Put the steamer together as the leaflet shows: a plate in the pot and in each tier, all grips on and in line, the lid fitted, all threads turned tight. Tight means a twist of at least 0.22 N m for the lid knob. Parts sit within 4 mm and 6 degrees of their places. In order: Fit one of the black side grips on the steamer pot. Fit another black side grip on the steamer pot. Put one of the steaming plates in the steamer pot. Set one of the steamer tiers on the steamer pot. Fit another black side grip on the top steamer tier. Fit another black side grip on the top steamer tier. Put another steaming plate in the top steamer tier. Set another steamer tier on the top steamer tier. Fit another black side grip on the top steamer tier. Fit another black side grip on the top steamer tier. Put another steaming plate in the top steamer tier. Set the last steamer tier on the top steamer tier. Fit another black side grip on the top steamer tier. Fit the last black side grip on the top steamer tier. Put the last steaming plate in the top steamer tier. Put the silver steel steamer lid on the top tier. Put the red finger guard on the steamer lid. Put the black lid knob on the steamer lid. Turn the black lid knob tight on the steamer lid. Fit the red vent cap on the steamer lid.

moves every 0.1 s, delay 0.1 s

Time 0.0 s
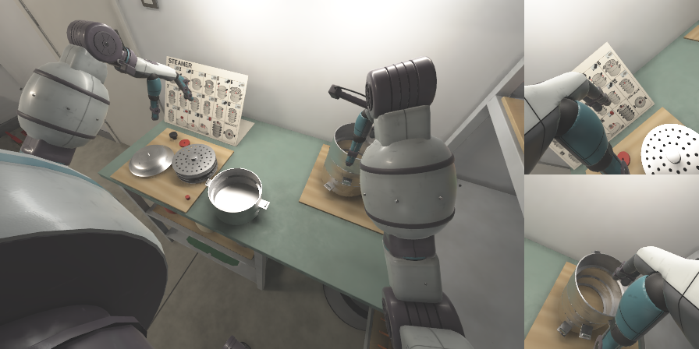C551 R568603358500600500560500580119t521486652i530630654m506630655e577628260 L423604410500600500441500419119t521513652i530370654m506370654e365609304 E536551

hold
E493499
E475495
E447489
E415483
E385477
E361472
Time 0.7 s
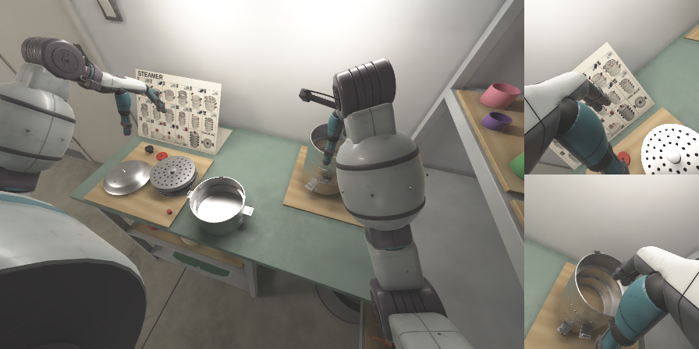C548 R529604372500600500534500594119t521486652i530630654m506630655e566629280 L376605380500600500467500406119t521513652i530370654m506370654e350610262 E520548

E343468
E332466
E329466
E335467
E349470
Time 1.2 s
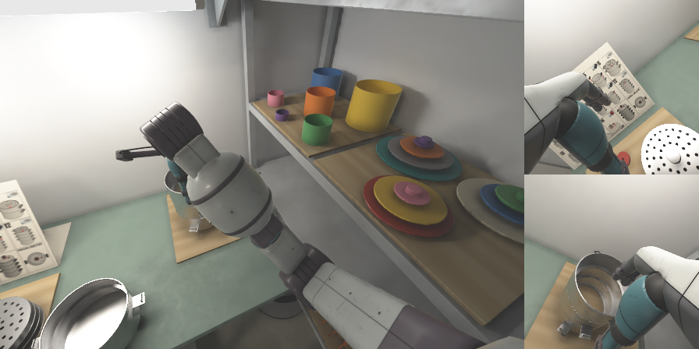C539 R424607353500600500460500592119t521486652i530630654m506630655e514632311 L307608253500600500541500409119t521513652i530370654m506370654e370613149 E476539

E371474
E398479
E431486
hold
hold
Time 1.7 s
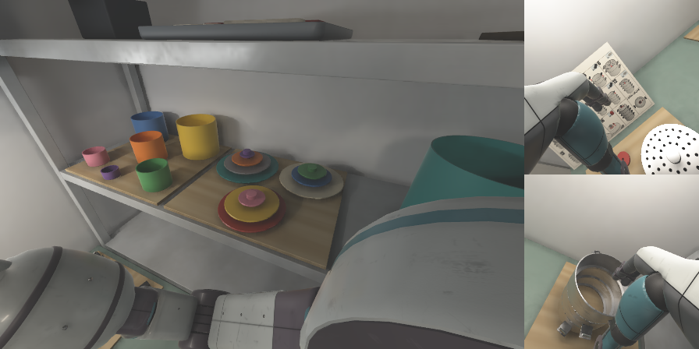C532 R369609289500600500416500554119t521486652i530630654m506630655e466635304 L327611141500600500585500447119t521513652i530370654m506370654e437615090 E442532

hold
hold
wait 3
E506502
E527508
E559517
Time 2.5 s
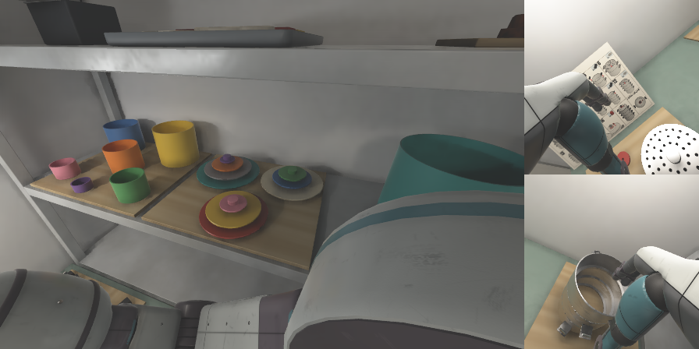C532 R368609288500600500415500553119t521486652i530630654m506630655e466634304 L328611139500600500585500448119t521513652i530370654m506370654e439615089 E442532

E593527
E621535
E635539
E634538
E617534
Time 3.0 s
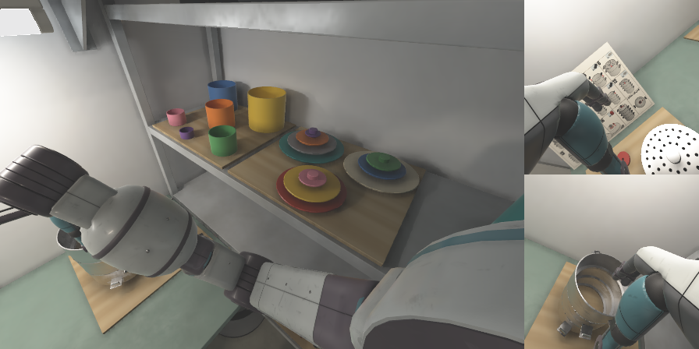C541 R413606345500600500452500587119t521486652i530630654m506630655e506632312 L306608235500600500549500413119t521513652i530370654m506370654e378612137 E471541

E587525
hold
hold
hold
hold
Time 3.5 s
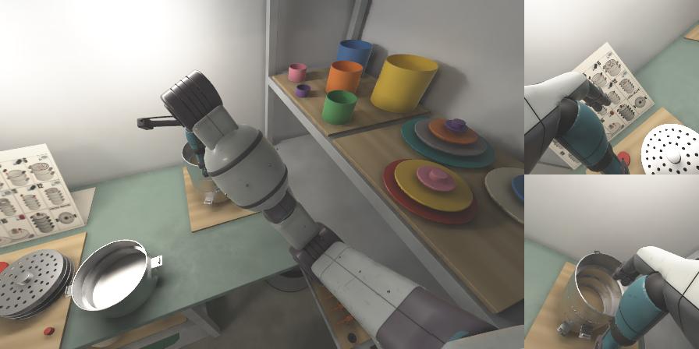C547 R461604370500600500487500599119t521486652i530630654m506630655e535629305 L320606306500600500515500401119t521513652i530370654m506370654e353610189 E492547

hold
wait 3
B499502501
B498505502
B497509502
B496512503
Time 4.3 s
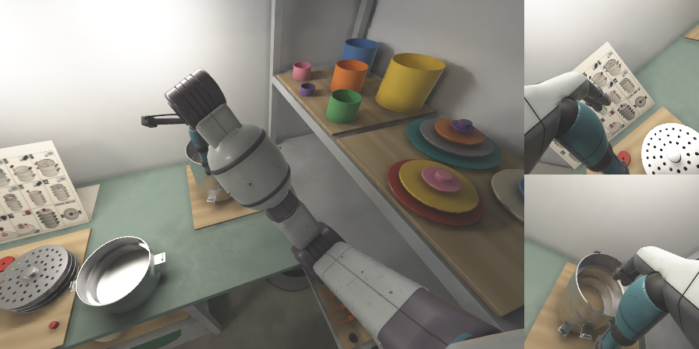C547 R461604370500600500487500599119t521486652i530630654m506630655e535629304 L321606306500600500514500401119t521513652i530370654m506370654e352610189 E492547

B495515504
B494518505
B493521506
B491523507
B490526508
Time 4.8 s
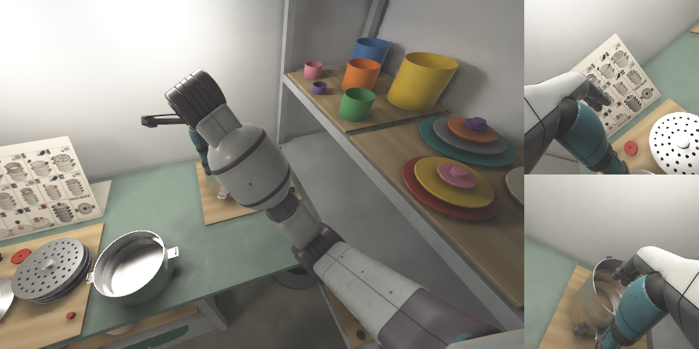C547 R461604370500600500487500599119t521486652i530630654m506630655e534629304 L321606306500600500514500401119t521513652i530370654m506370654e351610188 E492547

B490528508
B489531509
B488533510
B488535510
B487536510
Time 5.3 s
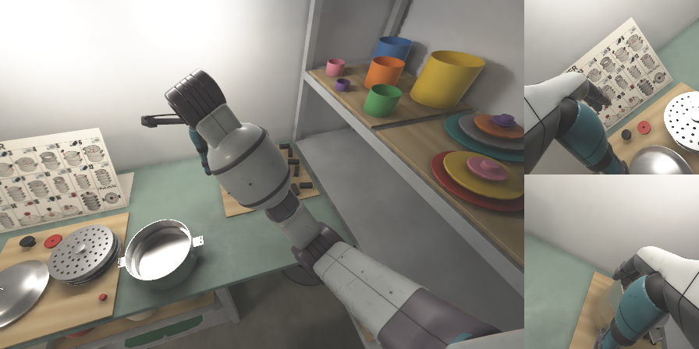C547 R461604370500600500487500599119t521486652i530630654m506630655e534629304 L321606306500600500514500401119t521513652i530370654m506370654e351610188 E492547

B486538511
B486539512
B486540512
B485541512
B485541512
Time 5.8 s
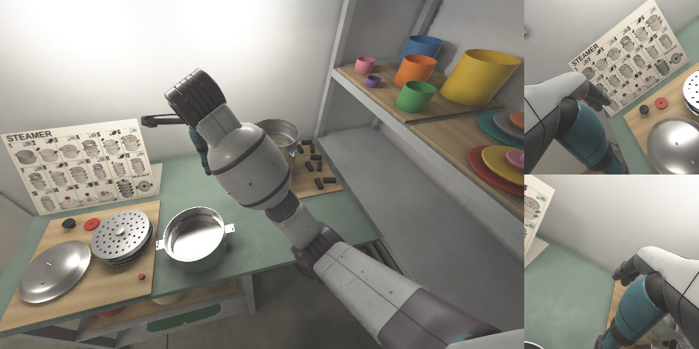C547 R461604370500600500487500599119t521486652i530630654m506630655e533629304 L321606306500600500514500401119t521513652i530370654m506370654e351610187 E492547

B485542512
B485542512
B485542512
B485541512
B485540512
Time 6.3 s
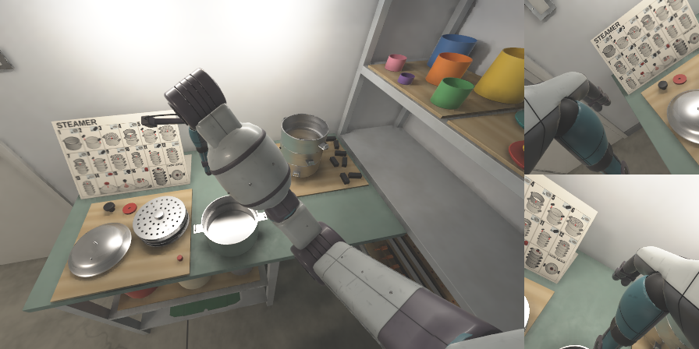C547 R461604370500600500487500599119t521486652i530630654m506630655e533629304 L321606306500600500514500401119t521513652i530370654m506370654e351610188 E492547

B486539511
B486538511
B487537511
B487535510
B488533509
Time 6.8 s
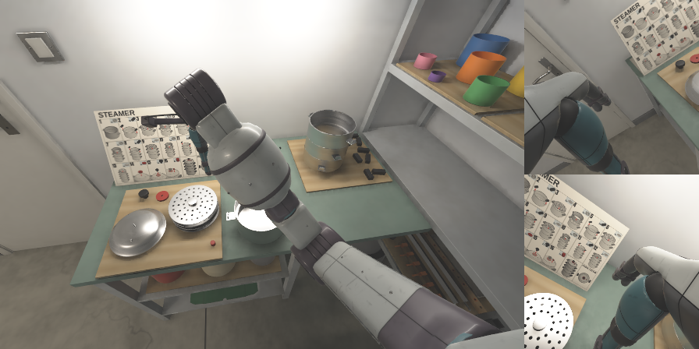C547 R461604370500600500487500599119t521486652i530630654m506630655e534629304 L321606306500600500514500401119t521513652i530370654m506370654e351610188 E492547

B489531509
B490529509
B491527508
B491524507
B492521506
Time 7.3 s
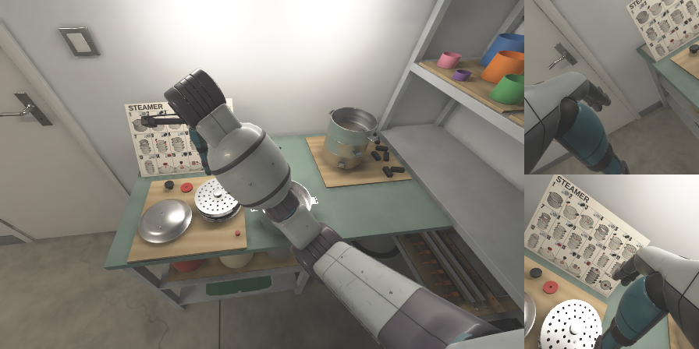C547 R461604370500600500487500599119t521486652i530630654m506630655e535629304 L321606306500600500514500401119t521513652i530370654m506370654e352610188 E492547

B493518505
B495516504
B496513504
B497509503
B498506502
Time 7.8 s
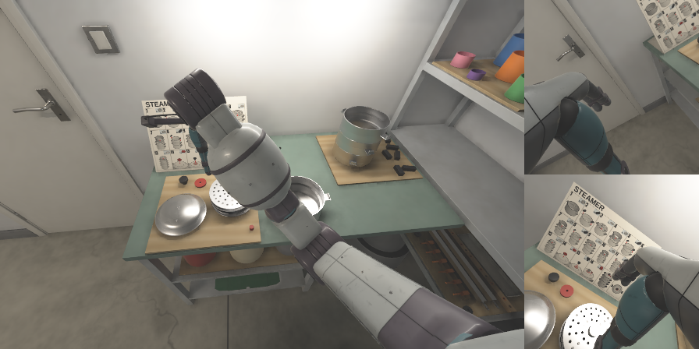C547 R461604370500600500487500599119t521486652i530630654m506630655e536629305 L321606306500600500514500401119t521513652i530370654m506370654e353610189 E492547

hold
hold
hold
hold
hold
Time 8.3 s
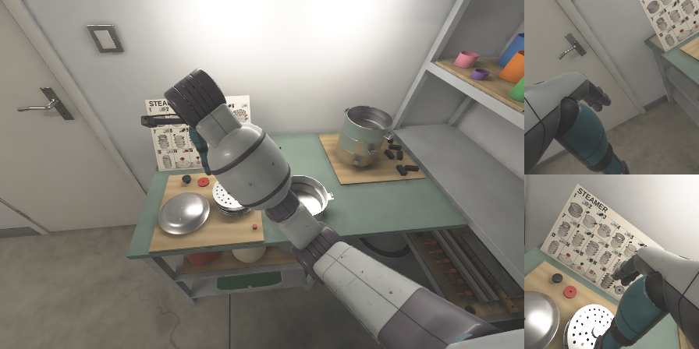C547 R461604370500600500487500599119t521486652i530630654m506630655e536629305 L321606306500600500514500401119t521513652i530370654m506370654e353610189 E492547

hold
Le498497497
Le494488490
Le491480484
Le490476482
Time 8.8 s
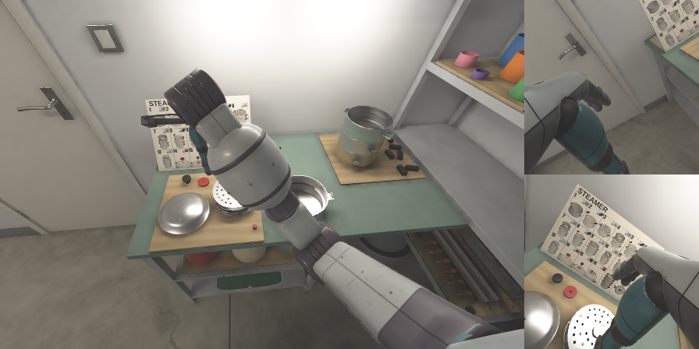C547 R461604370500600500487500599119t521486652i530630654m506630655e536629305 L321606306500600500514500401119t521513652i530370654m506370654e351605186 E492547

Le490476483
Le491477483
Le491476485
Le492476486
Le492476487
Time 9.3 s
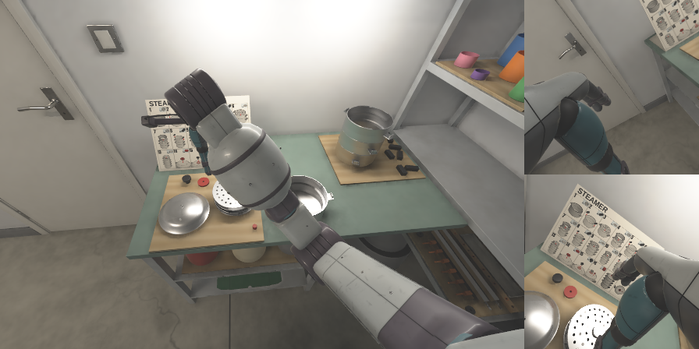C547 R461604370500600500487500599119t521486652i530630654m506630655e536629305 L321606306500600500514500401119t521514652i530370654m506370654e346593178 E492547

L500500499e493477488
Le494478489
Le494477490
Le494476491
Le495478492
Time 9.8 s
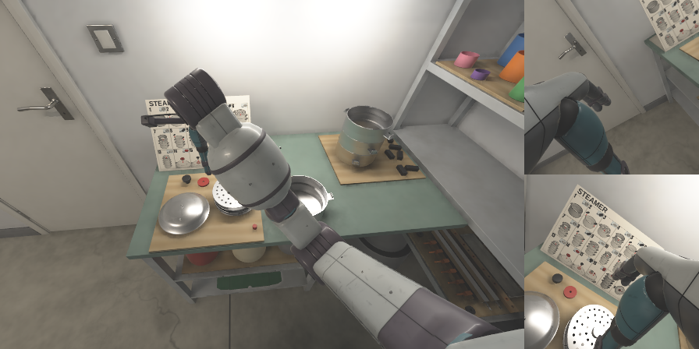C547 R461604370500600500487500599119t521486652i530630654m506630655e536630305 L321606306500600500514500401119t521513652i530370654m506370654e342580172 E492547

Le495478493
Le495478495
Le496480495
Le496479496
Le497481495
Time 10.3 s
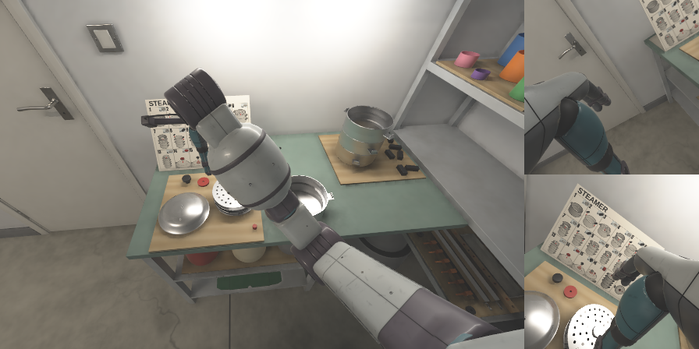C547 R461604370500600500487500599119t521486652i530630654m506630655e536629305 L321606306500600500514500401119t521514652i530370654m506370654e340570170 E492547

Le497481496
Le497480497
Le497481498
hold
hold
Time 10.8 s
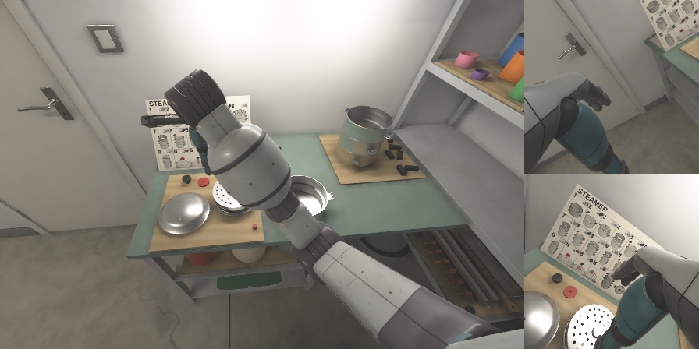C547 R461604370500600500487500599119t521486652i530630654m506630655e536629305 L321606306500600500514500401119t521514652i530370654m506370654e338560168 E492547

hold
hold
hold
hold
Re512493508
Re525486518
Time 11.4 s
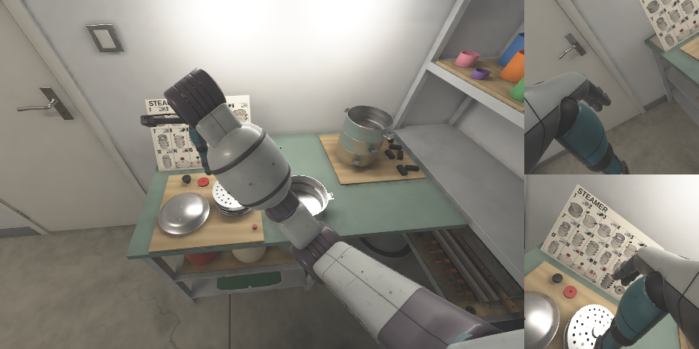C547 R461604370500600500487500599119t521486652i530630654m506630655e537629306 L321605306500600500514500401119t521514652i530370654m506370654e338561168 E492547

Re533479524
Re533478525
Re532475525
Re531474524
Re529471523
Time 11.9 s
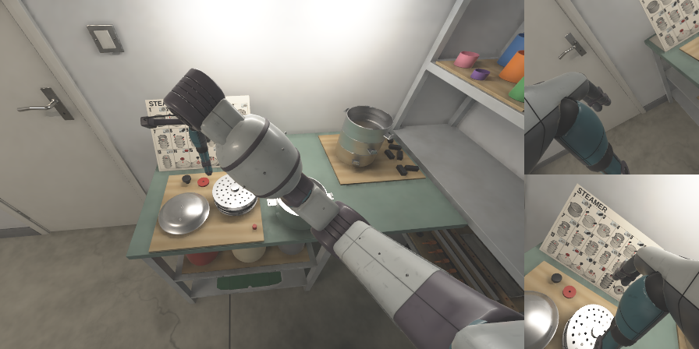C547 R461604370501600501487500599119t521486652i530630654m506630655e553617318 L321606306500600500514500401119t521514652i530370654m506370654e338561168 E492547

Re528469522
Re527467521
R500499500e526465521
Re524464520
Re522463518
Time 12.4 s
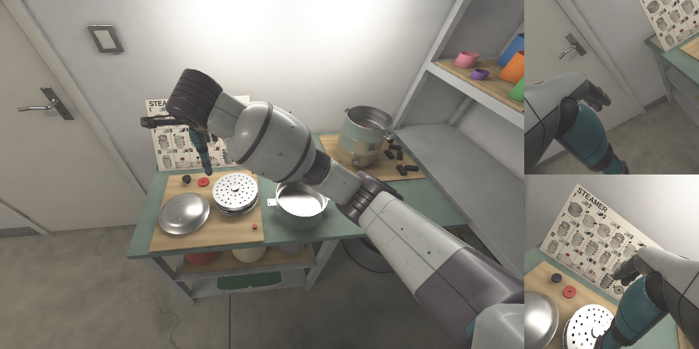C547 R461604370501600501487499599119t521486652i530630654m506630655e567600329 L321606306500600500514500401119t521514652i530370654m506370654e338561168 E492547

Re521461517
Re519459515
Re517458514
R500499500e515457513
Re514457512
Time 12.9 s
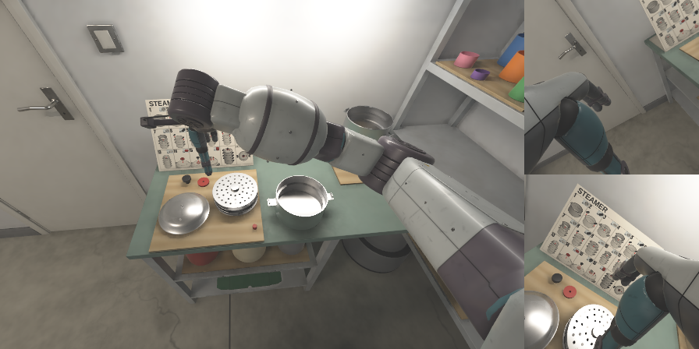C547 R461604370501600501487499599119t521486652i530630654m506630655e576579337 L321606307500600500514500401119t521514652i530370654m506370654e338561168 E492547

Re511455511
R500499500e509454509
Re506464506
hold
hold
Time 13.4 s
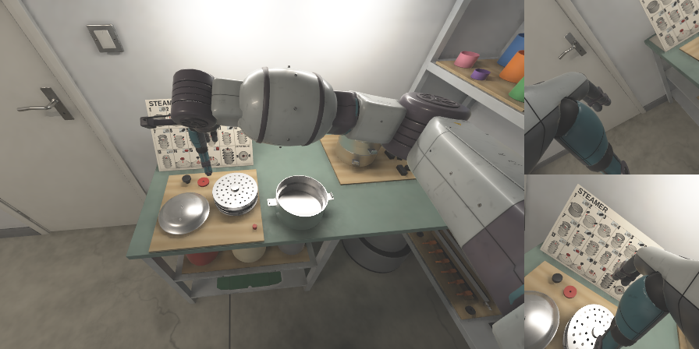C547 R461604370501600501487500599119t521486652i530630654m506630655e580561341 L321606306500600500514500401119t521514652i530370654m506370654e338561168 E492547

hold
hold
hold
Rm500499500
Ri497500500m500482500
Ri494500500m500450485
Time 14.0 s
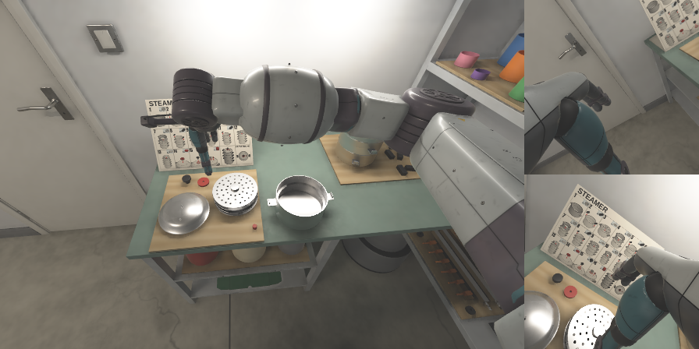C547 R461604370500600500487500599119t521486652i530630654m506629655e580561341 L321606306500600500514500401119t521514652i530370654m506370654e338561168 E492547

Ri493500499m502434457
Ri495500499m503449443
Rm503478458
hold
Rm500499495
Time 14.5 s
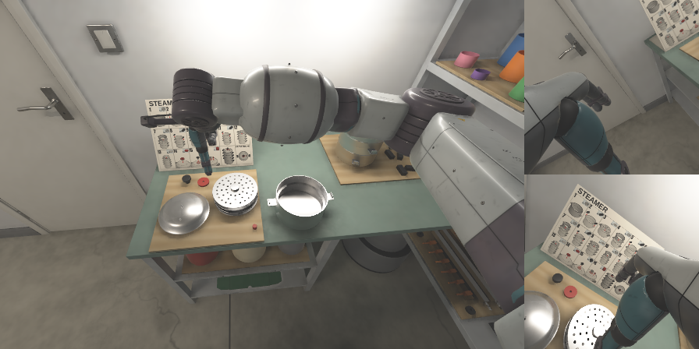C547 R461604370500600500487500599085t521486652i522629653m509555596e580561341 L321606306500600500514500401119t521514652i530370654m506370654e338561168 E492547

hold
hold
Rm500500499
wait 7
R513495503t500503501i500490502
R528490506t500506501i500487502
R545491510t500509501i500486501e542492489
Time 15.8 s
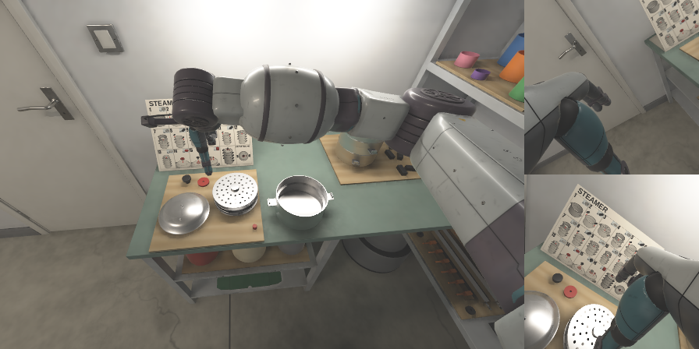C547 R465603371500600500487500599080t522488652i522623654m509555593e585560340 L321606306500600500514500401119t521514652i530370654m506370654e339561168 E492547

R554497512500501500500t500510500i500489500e550494484
R559501514t499510500i499489500e554497480
R558503513t500510500i500493500e553499477 L500500500
R558504514t500510500i500494500e552498474
R557502514500501500500t500511500i500495500e550496472
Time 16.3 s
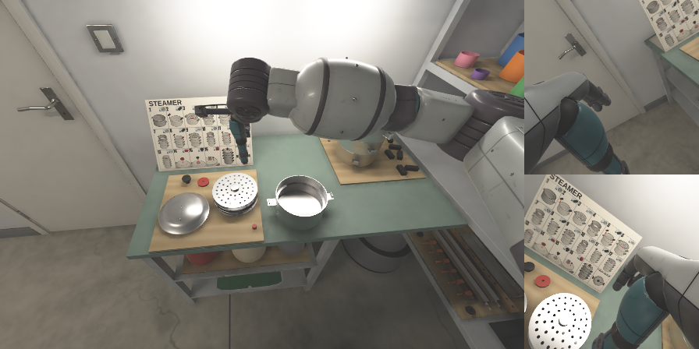C547 R492602376500600500488500599055t521504653i522605654m509555593e611558329 L321606306500600500514500401119t521514652i530370654m506370654e338561168 E492547

R558503513t500501500i500498500e547496470
R558504512t501508500i501489500m500500498e545497469
R558504513t500501500i500498500m500499500e543496467
R558504514499501500500t500504500m500500501e540496467
R558502514t499502500i499504500m500500501e537494466
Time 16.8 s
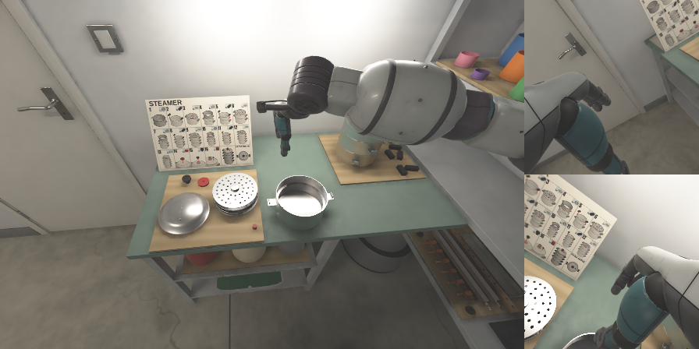C547 R522604383500600500489500599042t522513653i522598654m509554592e634556313 L321606306500600500514500401119t521514652i530370654m506370654e338561168 E492547

R558503513500501500500e534494466
R557502514e532494466
R558504513500501500500e529494467
R558503513e526494467
R558503513e523495468
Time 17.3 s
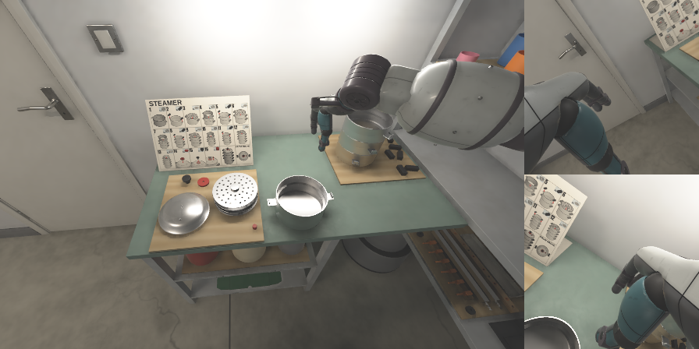C547 R551605390500600500490500600042t521515653i521600654m509554593e650553295 L321606306500600500514500401119t521514652i530370654m506370654e338561168 E492547

R558503514e521494470
R557505513500501500500e518494473
R557503514e516494474
R558502514e514494476
R558503513500501500500e513495477
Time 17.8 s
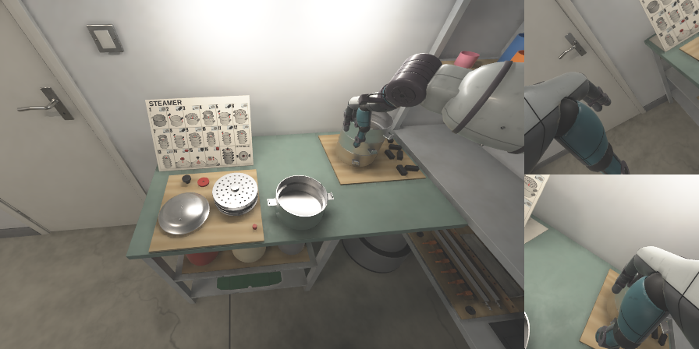C547 R581607397500600500491500600042t521515653i521600654m509554593e659550282 L321606307500600500514500401119t521514652i530370654m506370654e338561168 E492547

R558504513e510497481
R558502514501501500500e509495482
R558504513
R558503513500501500500
R557503513500501500500
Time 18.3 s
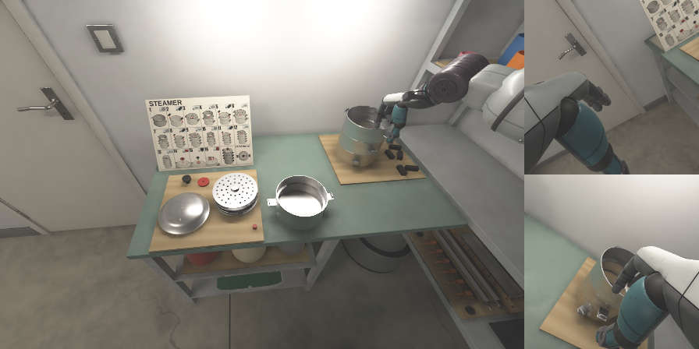C547 R611609403500600500492500600042t521515653i521600654m509554593e663548274 L321606306500600500514500401119t521514652i530370654m506370654e338561168 E492547

R558503514
R558504513501501500500
R556509513
R553517512
R545529511e497504506
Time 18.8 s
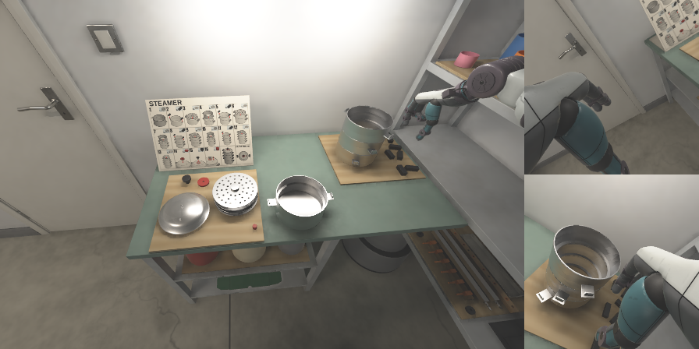C547 R640612410499600500493500600042t521515653i521600654m509554593e663550273 L321606306500600500514500401119t521514652i530370654m506370654e338561168 E492547

R536541508500501499500
R521551505
R509558502
R502560501501501500500
R500557500
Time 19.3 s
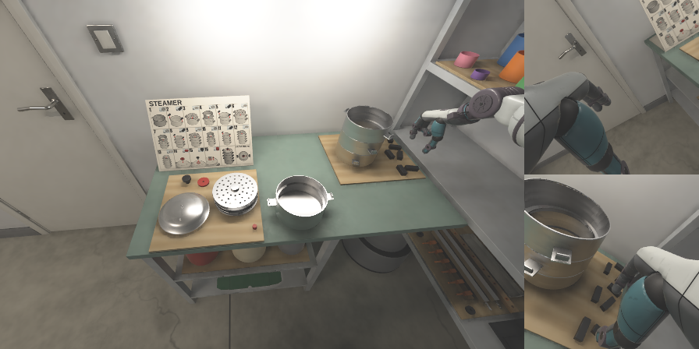C547 R654635413500600499494501600042t521515653i521600654m509554593e661556277 L321606306500600500514500401119t521514652i530370654m506370654e338561168 E492547

R499547500
R499534500e495509507
R498518500
hold
R500501499
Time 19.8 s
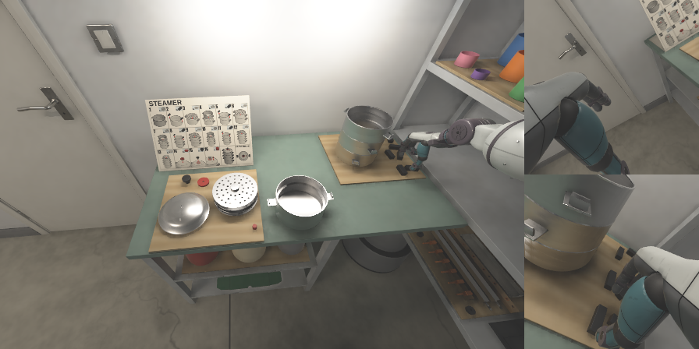C547 R653653413500600500494500600042t521515653i521600654m509554593e658561280 L321606306500600500514500401119t521514652i530370654m506370654e338561168 E492547

hold
R500502499
R498509499
R498517498
R498522498
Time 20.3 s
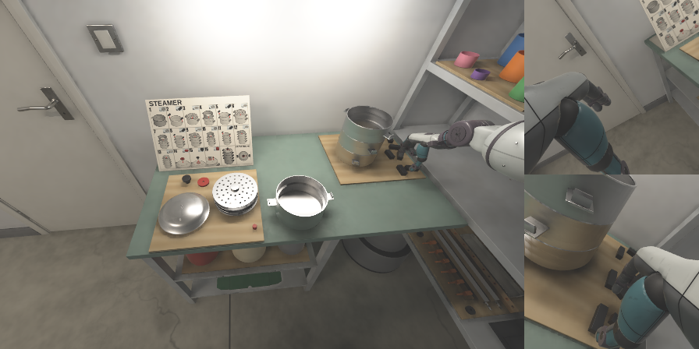C547 R653657412500600500494500600042t521515653i521600654m509554593e658562281 L321606306500600500514500401119t521514652i530370654m506370654e338561168 E492547

R499521499
R499519499
R500515500500501499500
R500508500
hold
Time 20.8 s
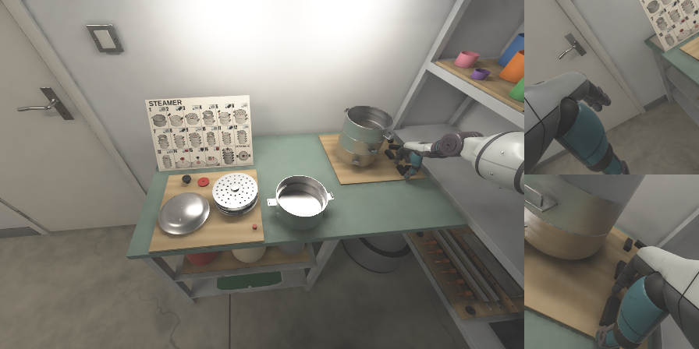C547 R653665412500600500495500600042t521515653i521600654m509554593e656565282 L321606306500600500514500401119t521514652i530370654m506370654e338561168 E492547

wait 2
R500501500
R500500500t500502500i500498500
R500499500t500505500i500495500
hold
Rt500504500i500495500
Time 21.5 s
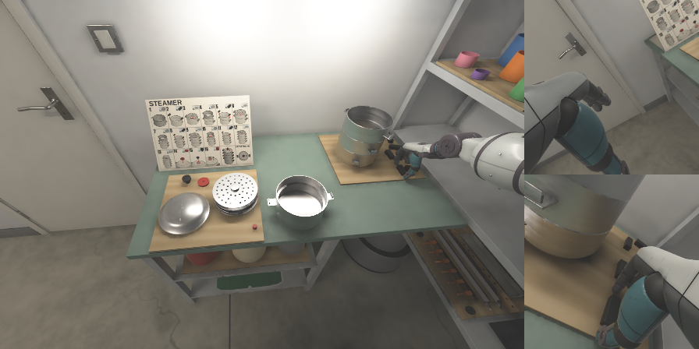C547 R653664412500600500495500600037t521518653i521597654m509554593e657565282 L321606306500600500514500401119t521514652i530370654m506370654e338561168 E492547

Rt500504500i500495500
Rt500504500
Rt501504500i501495500
Rt500499500i500499500
Rt501507499i501492499m500500499
Rt501517497i502484497m500499496
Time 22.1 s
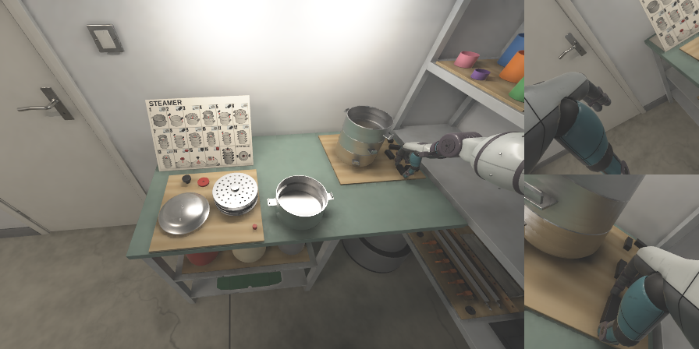C547 R653664412500600500495500600031t521522653i522592655m509554593e657565282 L321606306500600500514500401119t521514652i530370654m506370654e338561168 E492547

Rt502524495i503478495
Rm500500496
Rt502524495i504477495m500500496
Ri503477495m500500496
Rm500500496
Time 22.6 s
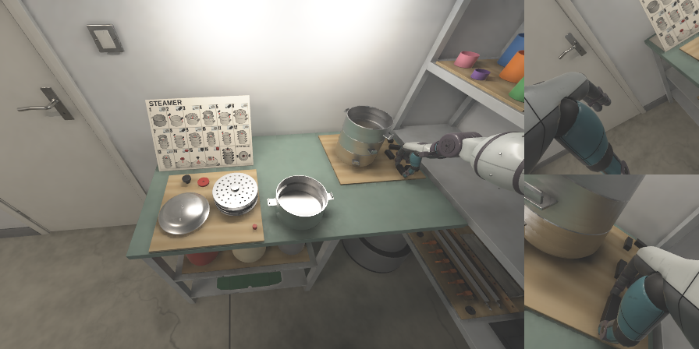C547 R653664412500600500495500600027t521524653i523590654m509554586e657565282 L321606306500600500514500401119t521514652i530370654m506370654e338561168 E492547

R500498500
R500486500m500500496
R500471500
R501455500
R500445500m500501498e509478490
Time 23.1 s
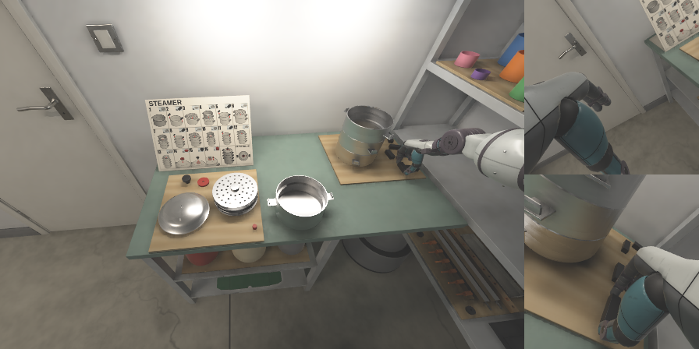C547 R653654412501600500495500600027t521524653i522590654m509554581e659561279 L321606306500600500514500401119t521514652i530370654m506370654e338561168 E492547

R500440500e509477490
R499440500
R496443498499499501500m500501499
R491443496
R478454489499499500500
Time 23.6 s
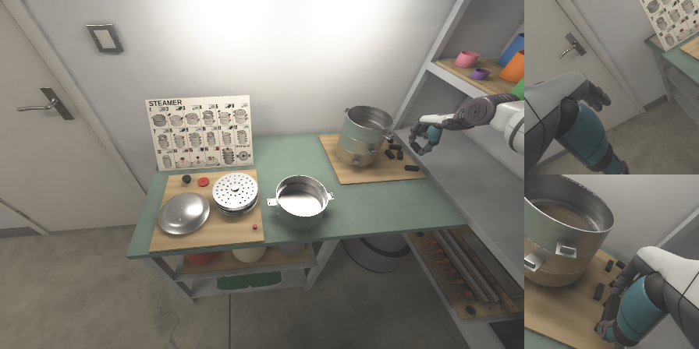C547 R652627411500600500495500600028t521524653i522590654m509555579e663551273 L321606306500600500514500401119t521514652i530370654m506370654e338561168 E492547

R463468483500499500500
R453487478500498500500
R449501476
R448511475
R447514475499499501500e502497495
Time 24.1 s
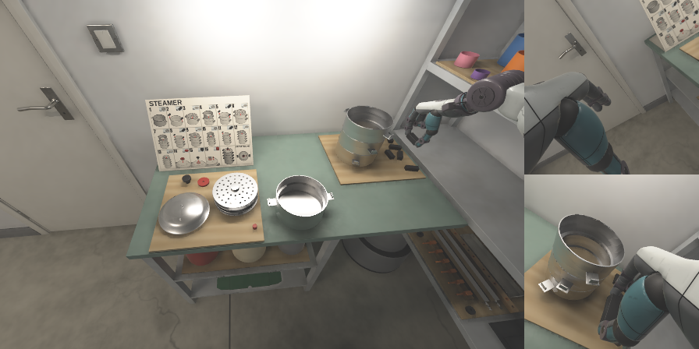C547 R631617402501600501493499600028t521524653i522590654m509556579e666549266 L321606306500600500514500401119t521514652i530370654m506370654e339561168 E492547

R448514475
R448512475499499500500
R448514474499499500500
R448513475
R448514475500499501500
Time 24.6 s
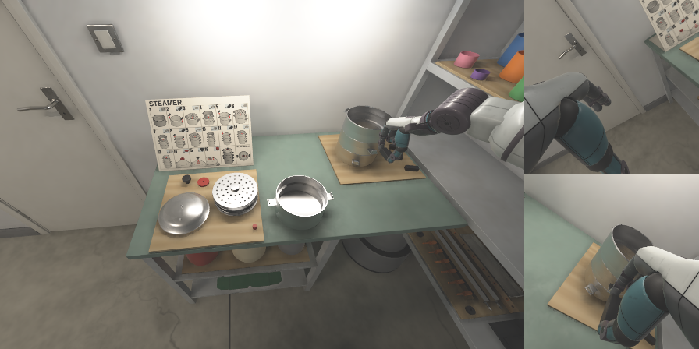C547 R604624389501600500492500600028t521524653i522590654m509556579e666550267 L321606306500600500514500401119t521514652i530370654m506370654e338561168 E492547

R448513475500498500500
R448514475
R448515475499499500500e492509517
R450520476e491511519
R455524479499499500500e490514519
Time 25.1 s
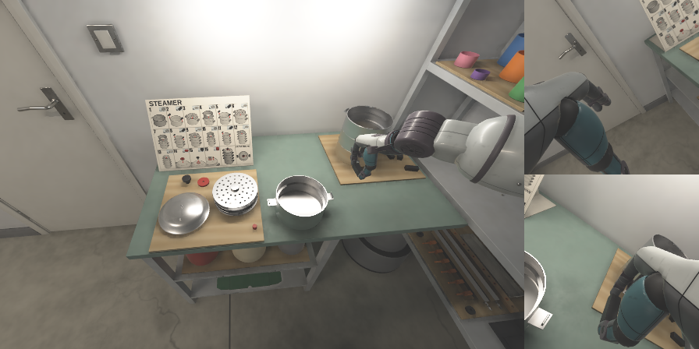C547 R575633375501600500490500599028t521524653i522590654m509556579e663555274 L321606307500600500514500401119t521514652i530370654m506370654e338561168 E492547

R469528485e491514516
R484524492500499501500
R495517496
R499506499
R500500500500500500500
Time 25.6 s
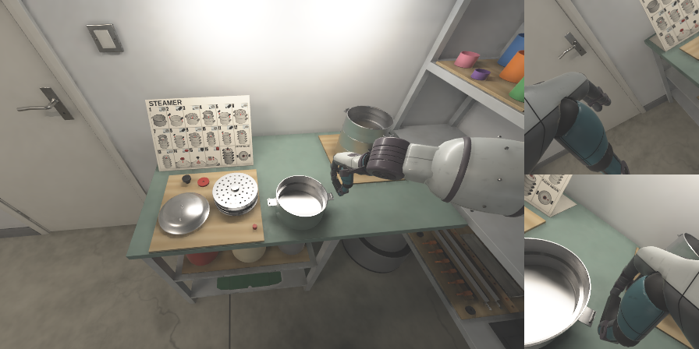C547 R566643370500600500489500599028t521524653i522590654m509556579e660559278 L321606306500600500514500401119t521514652i530370654m506370654e338561168 E492547

hold
R498500499
R493503495
R488507490
R489511491
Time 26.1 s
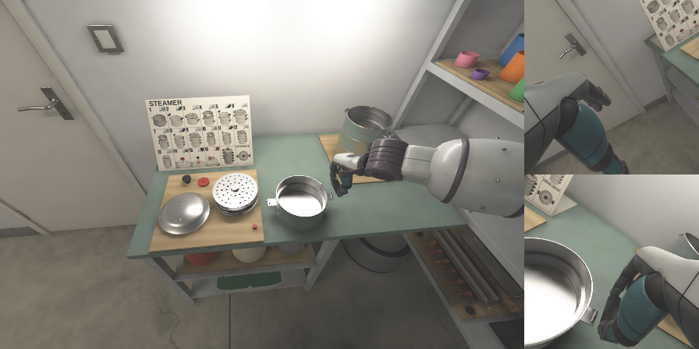C547 R565643369500600500489500599028t521524653i522590654m509556579e659560279 L321606306500600500514500401119t521514652i530370654m506370654e338561168 E492547

R495512496
R500511499
R501509500
R500505500
hold
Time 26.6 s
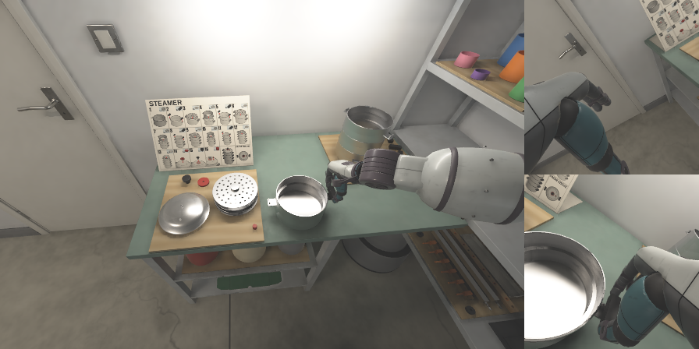C547 R563648368500600500489500599028t521524653i522590654m509556579e658563279 L321606306500600500514500401119t521514652i530370654m506370654e338561168 E492547

hold
R500503500
R500505500
R500507500
R500506500
